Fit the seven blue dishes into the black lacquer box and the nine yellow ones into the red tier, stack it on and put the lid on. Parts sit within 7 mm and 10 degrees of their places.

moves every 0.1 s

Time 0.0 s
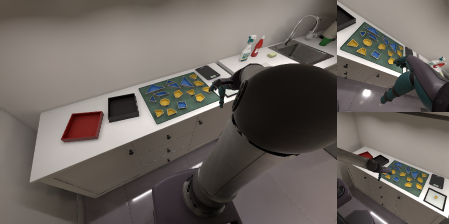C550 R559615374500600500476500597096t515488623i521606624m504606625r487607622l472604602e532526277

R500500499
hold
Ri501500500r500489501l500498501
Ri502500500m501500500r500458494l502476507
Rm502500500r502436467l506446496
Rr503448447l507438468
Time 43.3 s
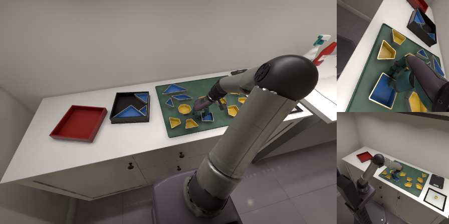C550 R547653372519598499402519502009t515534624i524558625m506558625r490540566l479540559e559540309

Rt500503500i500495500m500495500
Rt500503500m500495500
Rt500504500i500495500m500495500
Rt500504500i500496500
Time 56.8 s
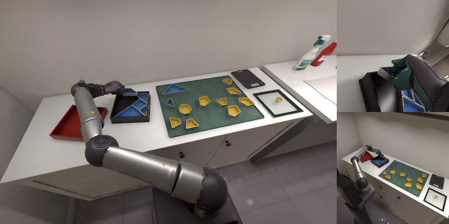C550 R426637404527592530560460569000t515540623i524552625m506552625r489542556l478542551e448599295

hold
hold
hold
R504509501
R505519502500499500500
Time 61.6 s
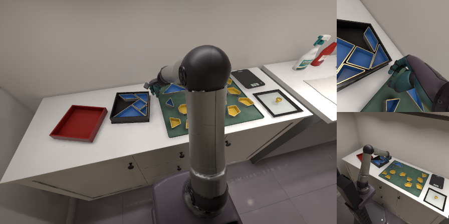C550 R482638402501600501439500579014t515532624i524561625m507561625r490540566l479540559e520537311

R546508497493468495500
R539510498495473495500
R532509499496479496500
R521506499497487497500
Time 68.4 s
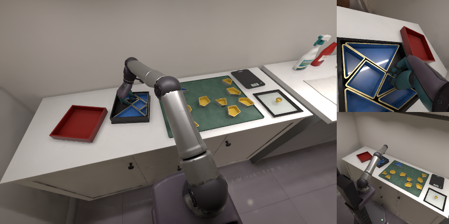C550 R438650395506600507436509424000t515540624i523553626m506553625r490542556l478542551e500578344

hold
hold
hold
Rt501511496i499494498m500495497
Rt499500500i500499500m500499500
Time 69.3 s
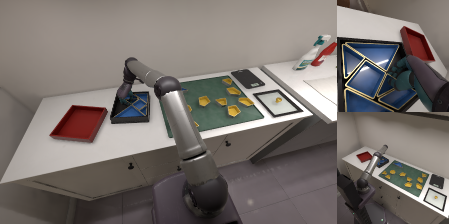C550 R438650395506600507436509424007t515536624i524558626m506557625r490542556l478541551e500579344

Rt500496500i500504499r500499505l501498505
hold
R502492500500501500500t500501500r500500502
R502479500500504500500r500500502l500500502
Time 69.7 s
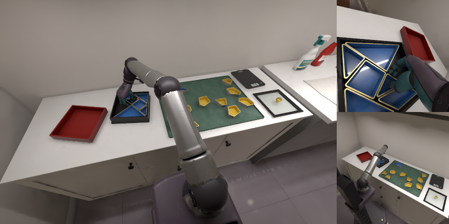C550 R438650395506600507436509424015t515532624i524562625m506562625r490541562l479539556e500578344

R509468506501510499500r500500502
R521463514502519498500r500500502l500500502
R537468525503528496500r500500502
R553479534504535495500r500500502l500500502
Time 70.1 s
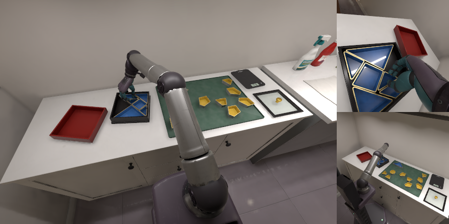C550 R443640399510599507424512436014t515532624i524562625m506562625r490541564l478539558e504572343

R563490541504540494500
R567496545503542494500
R569500547503543493500
R570502548502543493500r500499501
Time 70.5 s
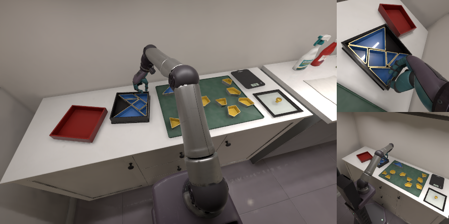C550 R462637412519598504405519475014t515532624i524562625m506562625r490541565l478539559e514565342

R571505548501543493500l501500500
R571508548500542493500
R566511545500540493500
R559511540499536494500
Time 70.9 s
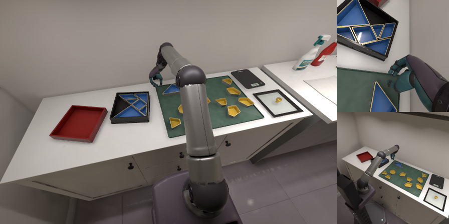C550 R484640428526596493406527520014t515532624i524562625m506562625r490540566l479539559e519568344

R549510533499530495500
R538508525499523496500
R527506517500516497500
R516503509500509498500
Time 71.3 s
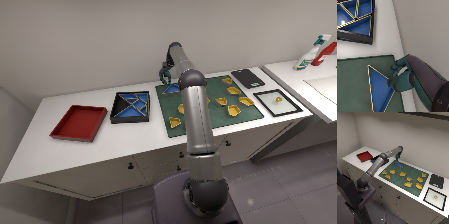C550 R498643437527595484417532546014t515532624i524562625m506562625r490540566l479539559e521575348

hold
hold
hold
hold
R499507497
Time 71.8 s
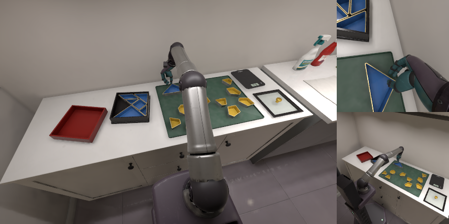C550 R500643438528595483419533549014t515532624i524562625m506562625r490540566l479539559e522576349

R499514496
R498520496
R498521497
R499520497
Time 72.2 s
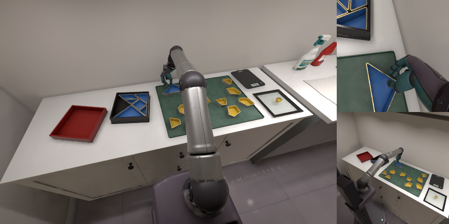C550 R499648437528595483419533549014t515532624i524562625m506562625r490540566l479539559e522576349

R499517497
R500511497
hold
hold
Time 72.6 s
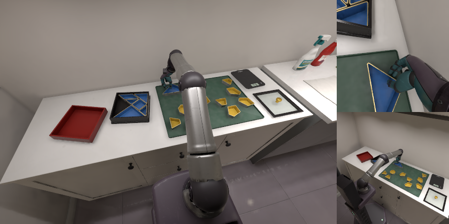C550 R499653437528595483419533549014t515532624i524562625m506562625r490540566l479539559e521577349

hold
hold
Rt500505500i500496500m500495500
hold
Rt500505500i500496500m500495500
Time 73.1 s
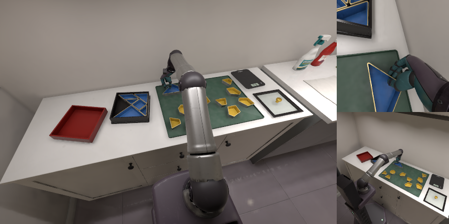C550 R499653437528595483419532549007t515536624i524558625m506558626r490540566l479539559e521577349

Rt500505500i500495500m500494500
Rt500504500m500495500
Rt500505500i500495500m500495500
R500495499t500501499i500496500m500498499
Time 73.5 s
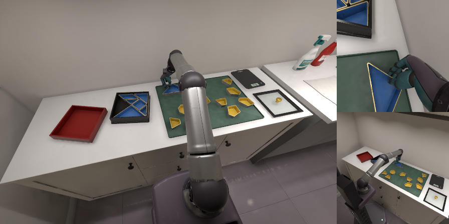C550 R499653437528595483419532549001t515538625i524554626m507554627r490540566l479539559e522577349

R500487499t501510496i499496498m499494497r500500499l500500499
R499476498500503499500t502519493i498493497m499491495r500500497l500500497
R498464497500507499500t503525489i497491495m499489494
R491458493500515499500t503524490r500500497e487479487
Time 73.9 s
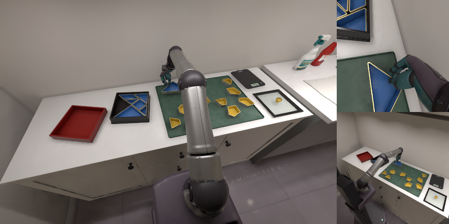C550 R498646436528594482421533552000t515540624i523554625m507553626r490540564l479539557e521575348

R481456488500524499500i498490496m499489494r500500497l501501498
R467463482499532499500l501501498
R455474476499538499500r500500497l501501498
R447486472499541499500r500500497l500500498
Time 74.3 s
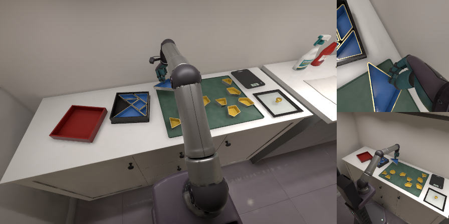C550 R487635431520594472444534575000t515540624i524553625m507553626r490540561l479540554e513565341

R443495468499542499500
R441499466499543499500t502523490r500501497l500500498
R440500464499544500500
R440501463499544500500
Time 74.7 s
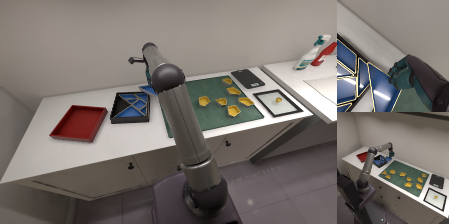C550 R468635420506593465484536592000t515540624i524553625m507553626r490541558l479540552e499558331

R440502463499544500500r500501499l500501499
R440502464499543500500
R442502466499543500500
R445501468499540500500r500501499l500501499
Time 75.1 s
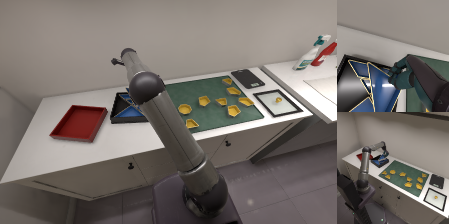C550 R449636408489593465528537589000t515540624i524553625m507553626r490541557l478541552e485559322

R450501470499537500500
R457500473499532500500
R465500477499526500500r499501499
R476499483499518500500
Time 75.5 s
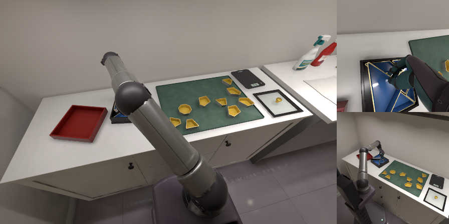C550 R434636400478593470556537574000t515540624i524553625m507553625r490542556l478542551e476563317

R487499490
hold
hold
R501499499500501501500
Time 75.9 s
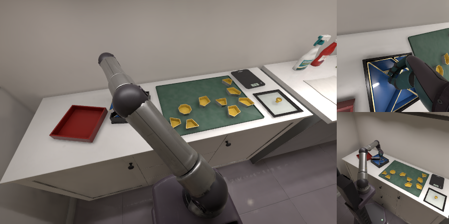C550 R432636399476593471560537570000t515540624i524553625m507553626r490543556l478542551e474565316

R501499499
hold
hold
R500504498505498498500
R500510498510497495500
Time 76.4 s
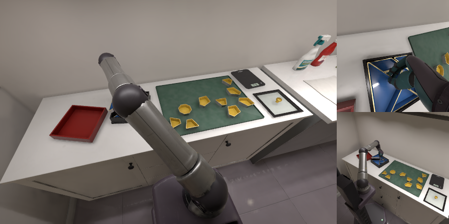C550 R432637399476593472561537571000t515540624i524553625m507553625r490543556l478542551e474565315

R500516497510497495500
R501518497e487505487
R501518498e490507494
R500515498e493507498
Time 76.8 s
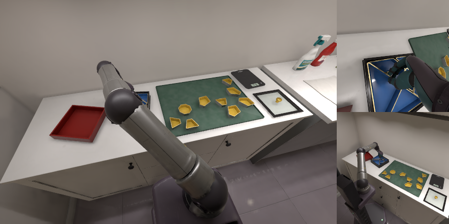C550 R432642399481596480560528575000t515540624i524553625m507553625r490543556l478542551e470565311

R500510499
hold
hold
hold
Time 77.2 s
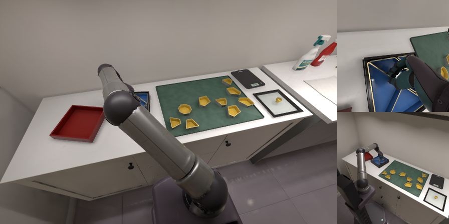C550 R431645399481596480560527575000t515540624i524553625m507553625r490543556l478542551e469566311

hold
Rt501512496i499496498m499494497
Rt501500500i500501500m500499500
Rt500498500i500502500m500502500
Rt500496500i500504500m500504500
